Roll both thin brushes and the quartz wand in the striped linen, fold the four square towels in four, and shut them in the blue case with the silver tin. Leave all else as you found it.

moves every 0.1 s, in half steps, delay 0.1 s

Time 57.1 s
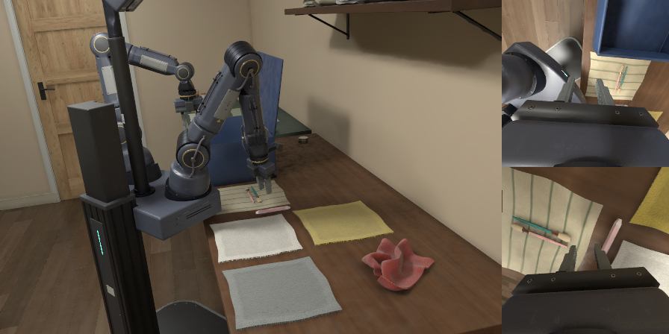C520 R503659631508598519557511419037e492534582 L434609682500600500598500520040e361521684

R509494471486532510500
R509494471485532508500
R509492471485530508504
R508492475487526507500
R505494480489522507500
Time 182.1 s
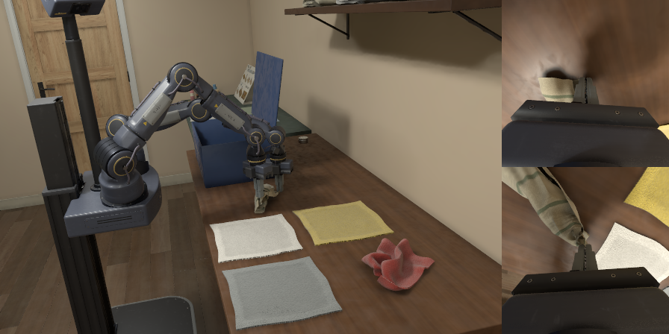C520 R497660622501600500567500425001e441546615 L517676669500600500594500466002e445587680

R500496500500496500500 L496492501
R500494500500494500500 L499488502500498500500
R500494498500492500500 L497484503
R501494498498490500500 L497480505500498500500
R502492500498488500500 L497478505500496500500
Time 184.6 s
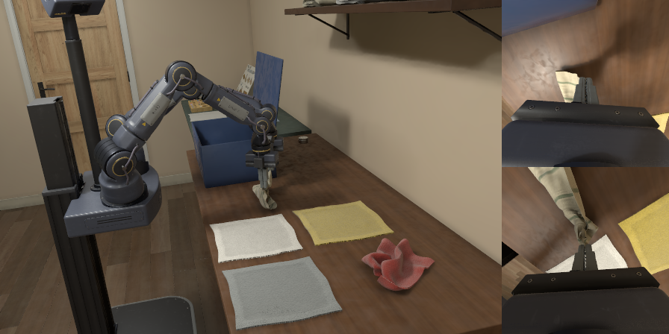C520 R502651621500600500594500467001e441544609 L510654676500600500599500489002e438565685

R502488500500486500500 L485482508500494500500
R502488500500488500500 L485484508500492500500
R502488500500488500500 L488484509500492500500
R502488500500488500500 L488484509500492500500
R502488500500488500500 L487484507500492500500
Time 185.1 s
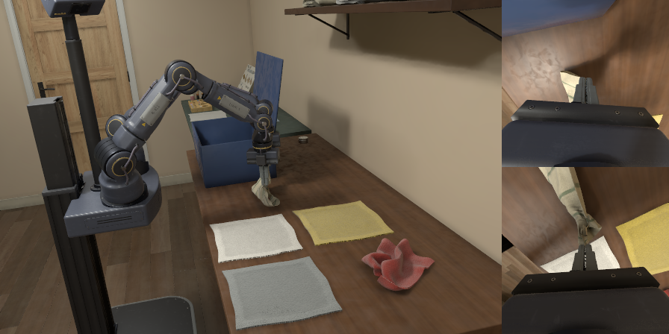C520 R503648621500600499598500479001e440543607 L507650678500600500600500495002e436560686

R500490500500490500500 L489488505500494500500
R500494500500494500500 L491490504
R500496500500496500500 L493492504500498500500
hold
hold
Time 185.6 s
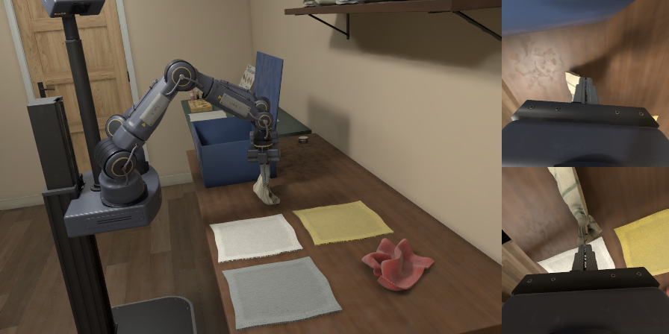C520 R503647621500600500599500485001e441543606 L505648679500600500600500499002e434557687

hold
hold
R494496500500498500500 L492498500500498500500
R487494499500496500500 L485496500
R481494499500494498500 L479492499502496500500
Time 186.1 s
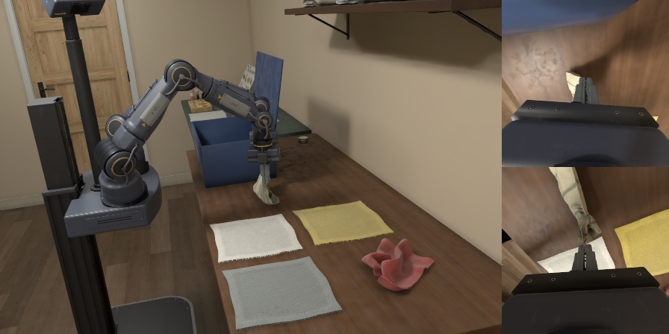C520 R503646621500600500599500486001e440543606 L504648679499600500600501500002e433557687

R479492499500494498500 L473490499502494500500
R475490498502492500500 L467490498500494500500
R470488497502490500500 L462488497500494500500
R467490498500490500500 L458488498500492500500
R467490498500490500500 L458488496500492500500
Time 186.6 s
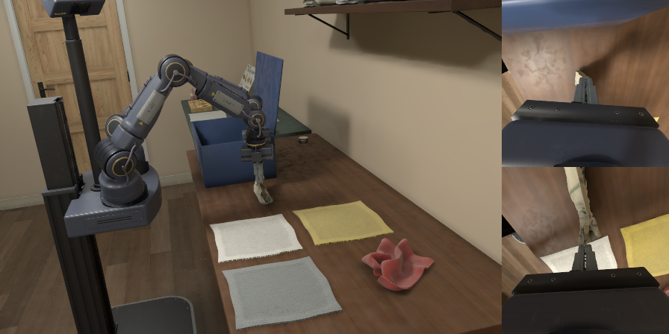C520 R497645621501600500600499493001e436539603 L497646679500600500600500505002e429550687

R466494496500490500500 L456488497500492500500
R466500496500490500500 L458490496500492500500
R468504496500490500500 L458496496500492500500
R468508496500490500500 L458504496500494500500
R470512495500492500500 L460508496500496500500
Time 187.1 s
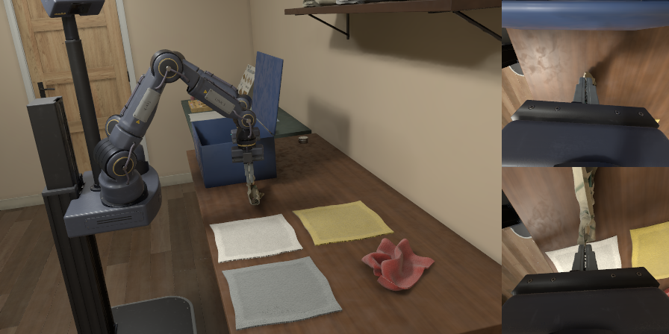C520 R489645620500600500600500502001e432535601 L486644678500600500599500512001e422542686

R470516495500492500500 L460512496500496500500
R472518497500492500500 L462516495
R472518495500492500500 L459518494500496500500
R472518495500494500500e498500507 L461518493
R474518494500494500500 L461516493500496500500
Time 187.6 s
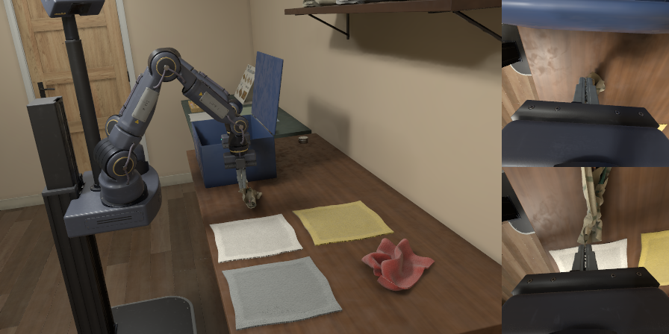C520 R481649619500600500600500509001e430534599 L476648677500600500599500515001e417538686

R474518496500492500500 L464518495
R474520496500492500500 L464520495500496500500
R476522496500494500500 L466524494
R476522496500494500500 L467526494500498500500
R476524496500494500500 L467528494500498500500
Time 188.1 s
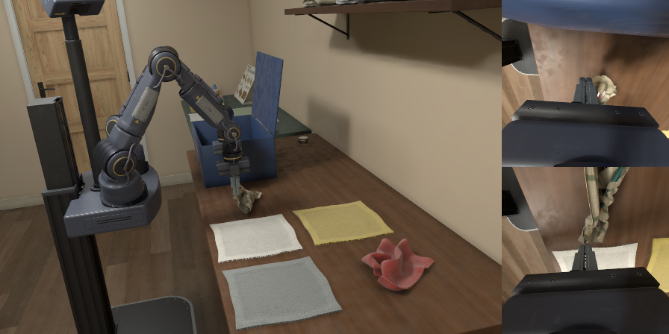C520 R475655618500600500599500515001e430534600 L467654675500600500598500518001e415537684

R478522495500494500500 L469526493500496500500e506504499
R480520495500494500500 L472524495
R483516496 L476520496500498500500
R487510497500496500500 L483514496500498500500
R491506498 L487510499
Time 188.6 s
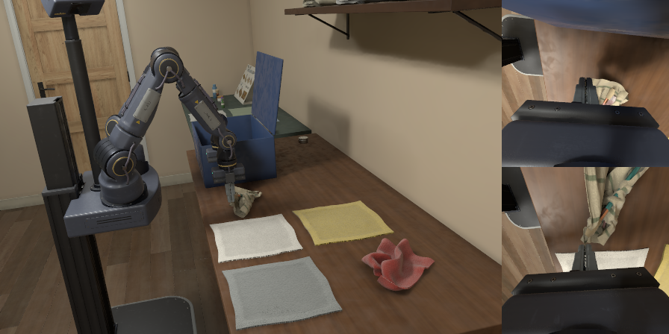C520 R470661617500600501598500519001e432535601 L460661674500600500598500520001e416537683

L494504500
hold
R498500500
hold
hold
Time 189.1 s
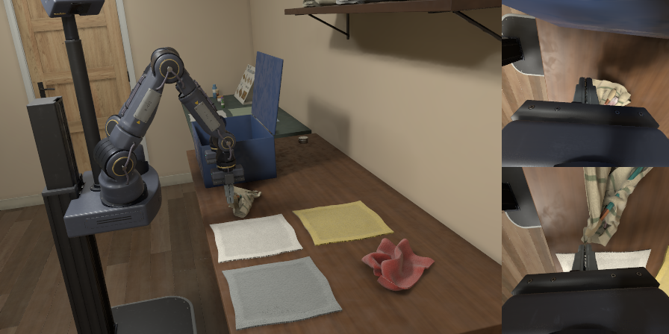C520 R470662616500600501598500520001e433535601 L459662674500600500598500521001e416538683

hold
L494504500
L492508500
L487514499
L485518498
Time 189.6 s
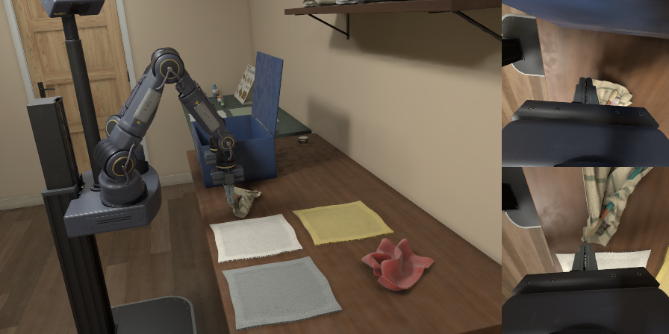C520 R470662616500600501598500520001e433535601 L459663673500600500598500520001e417538682

L480524495
L476528496
R498498499 L474532496
L476532496
L478528495
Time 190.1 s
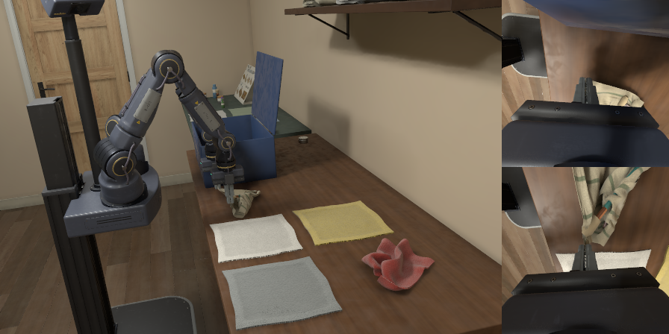C520 R470662616500600501598500520001e433535601 L453670672500600500598500520001e419540680

R498498500 L481520497
L485516500
L490512501
hold
hold
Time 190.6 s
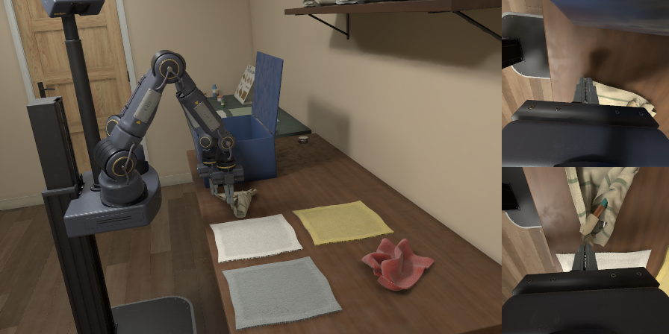C520 R470662617500600501598500520001e433535601 L450675672500600500598500521001e422543678

hold
L498500500500500500514
hold
hold
hold
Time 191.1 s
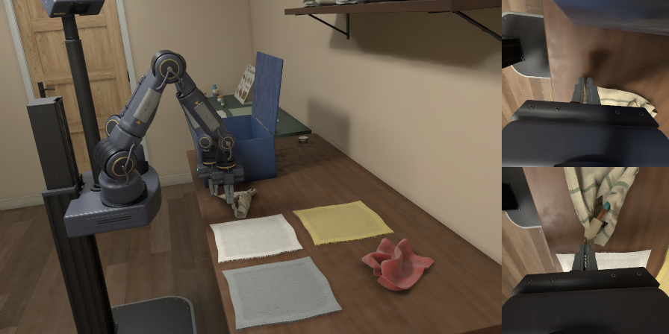C520 R470662616500600501598500520001e433535601 L450675672500600500598500521013e422543678

L498498500
hold
hold
hold
hold
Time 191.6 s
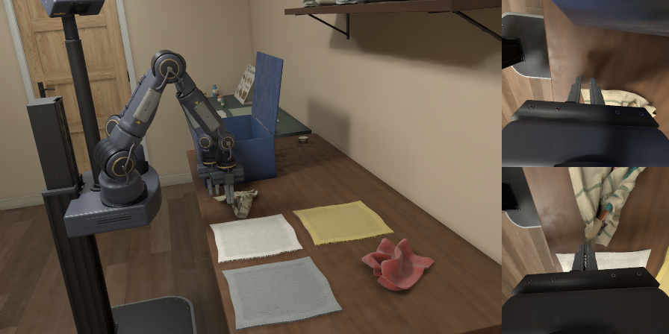C520 R470661616500600501598500520001e433535601 L450675672500600500598500521015e422543678

hold
L498488500
L498478500
L498464499
L498454500500500500504
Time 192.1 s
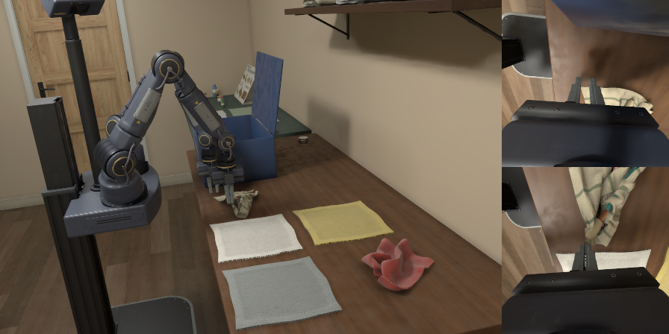C520 R470661616500600501598500520001e433535601 L450672672500600500598500521015e421542679

L510446499500504500500
L524446498500510500503
L545460497500514500500
L561476497500518500505
L569488497502520500500
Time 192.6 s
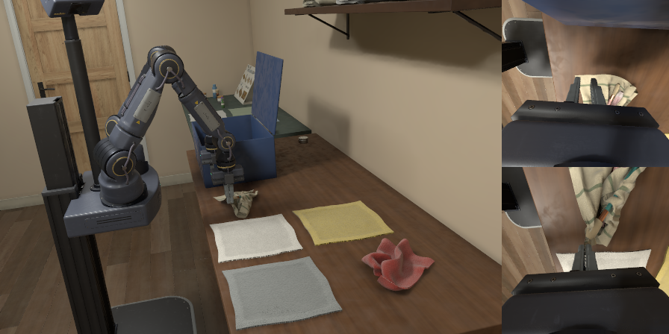C520 R470661616500600501598500520001e433535601 L457660671500600500599500513018e414536682

L571488496502522500504
L569488495500522500500e533528514
L567488497500520500500
L561490497500518500500
L550492495500516498500
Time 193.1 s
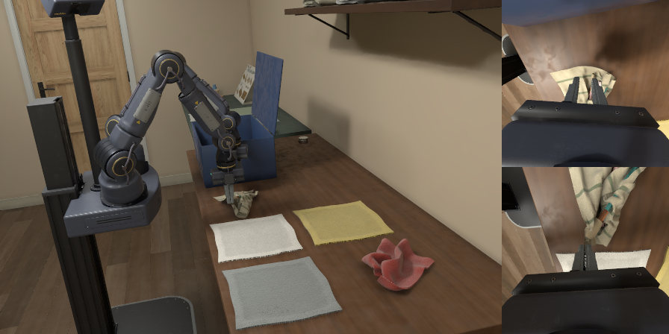C520 R470661616500600501598500520001e433535601 L475658670500600501600500494022e422542684

L536494497500512498500
L525494500500508500504
L512496499
hold
hold
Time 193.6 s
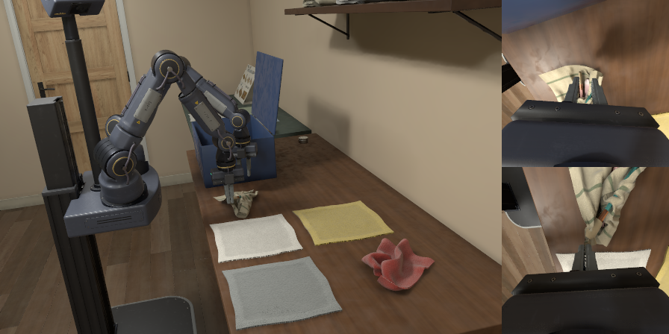C520 R470661616500600501598500520001e433535601 L483657669500600501599501486025e426546684

L498498500500500498497
hold
hold
L502504500500502500500
L507510496500504500503
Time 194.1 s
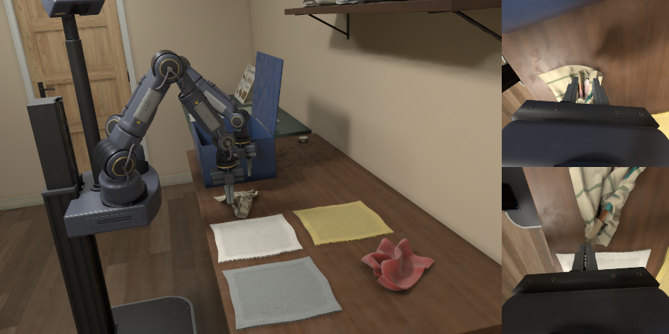C520 R470661616500600501598500520001e433535601 L483657669500600500599500486026e425546684

L511518495500504500500
L515522494500506500504
L519530493500508500500
L519536493500508500500
L513542495
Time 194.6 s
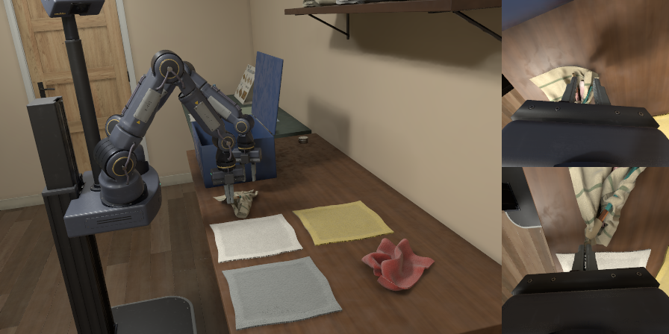C520 R470661616500600501598500520001e433535601 L487663668500600500598500480029e430551683

L505544497
L500540500
L498534500
L498524500
L498516500
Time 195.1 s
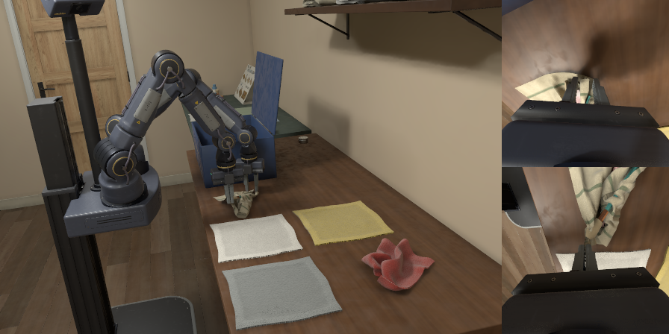C520 R470661616500600501598500520001e433535601 L489673667500600500598500479028e435559681

L498508500
hold
hold
hold
L498498500500502500493
hold
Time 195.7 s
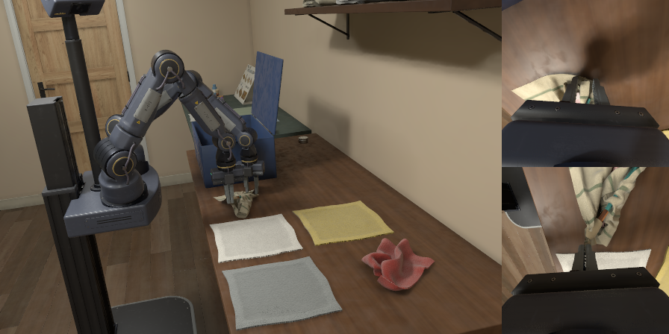C520 R470661616500600501598500520001e433535601 L489675667500600500598500479028e435560681

hold
hold
hold
hold
L498498499500500500493
hold
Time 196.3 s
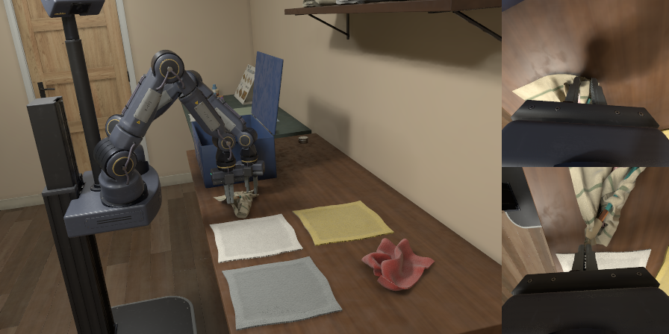C520 R470661616500600501598500520001e433535601 L489675667500600500598500478021e435560681

hold
hold
L498498500500500500495
hold
hold
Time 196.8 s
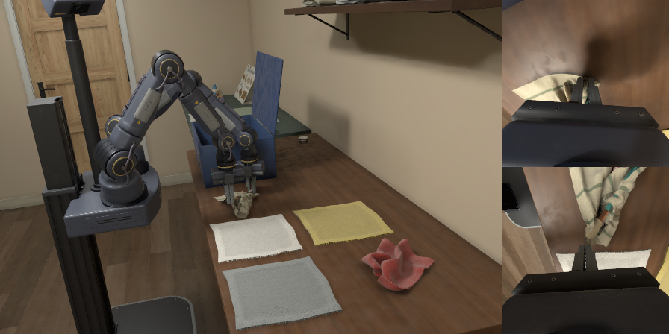C520 R470661616500600501598500520001e433535601 L489675667500600500598500478008e435560681

hold
L498500500500500500497
hold
hold
hold
L498498500500500500497
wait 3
L500494502500498498497
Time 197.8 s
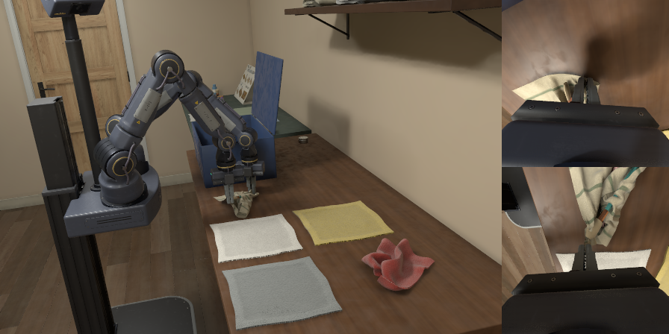C520 R470661616500600501598500520001e433535601 L489675667499600500598501478005e436561681

L500490502
L500486502
L501482504
L503476505
L506474507
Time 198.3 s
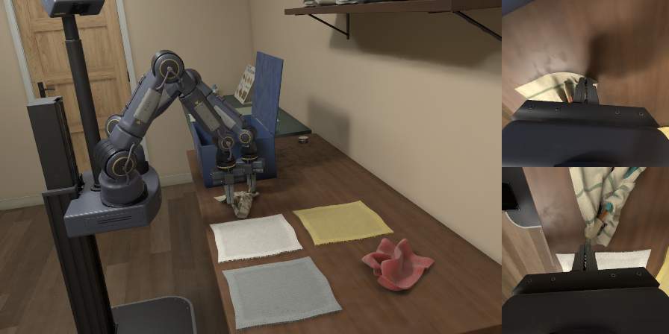C520 R470661616500600501598500520001e433535601 L490672668500600500598500479002e435559682

L509478510498500500500
L512482514
L517490516
L518496520
L518498522
